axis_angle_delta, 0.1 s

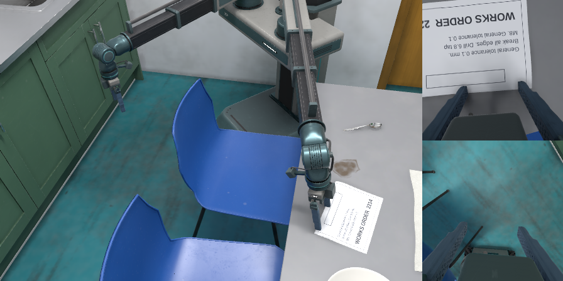R 814 32 740, 0 0 -100, 0 -100 0, 80. L 478 891 745, -11 18 -98, 84 54 0, 80. Camera 1038 1354 1756, -30 -64 -71, -87 49 -7

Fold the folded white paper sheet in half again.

right position: 0.0 0.0 0.1; rotation: 0.68 -0.72 -0.15 0.1
left position: -0.2 -0.3 1.4; rotation: 0.84 0.55 0.00 11.1
